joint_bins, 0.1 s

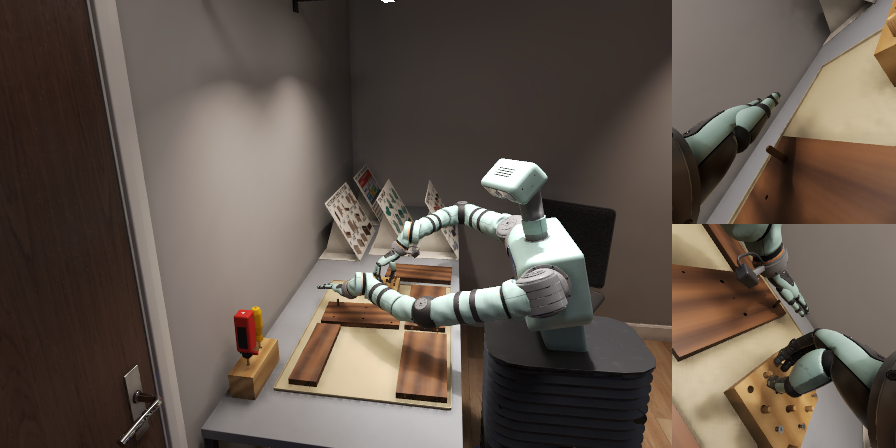R joints 69 78 -55 119 80 -71 69, 544 -232 76, 1 1 -100, 97 26 1, 17, tips 13 25 104, 20 54 105, 5 54 105. L joints 83 5 -47 43 46 -40 32, 711 -129 20, 29 -20 -94, -77 53 -35, 25, tips 47 -87 63, 22 -120 81, 3 -129 86. Torso joints 160. Base. Camera 349 1390 821, 21 -93 -31, -98 -21 -4

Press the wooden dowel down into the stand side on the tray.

128 128 128 128 128 128 128 52 128 128 128 128 128 128 128 128 128 128 128 128 128 128 128 128 78 128 128 128 128 128 128 128 128 128 128 128 128 128
